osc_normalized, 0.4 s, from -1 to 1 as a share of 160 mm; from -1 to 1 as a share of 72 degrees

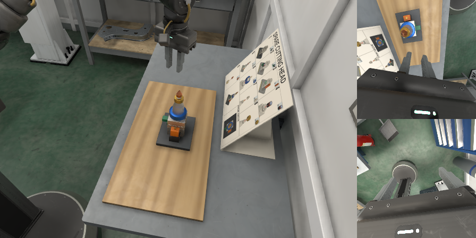R 453 -359 307, 0 0 -100, 0 -100 0, 110. L 532 463 266, 1 0 -100, -98 21 -1, 27. Camera 741 -115 719, -20 63 -75, 94 35 5

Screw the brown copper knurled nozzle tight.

[0.000, 0.000, 0.000, 0.000, 0.000, 0.000, -1.00, -0.266, 0.353, 0.089, 0.001, 0.000, -0.001, -0.27]
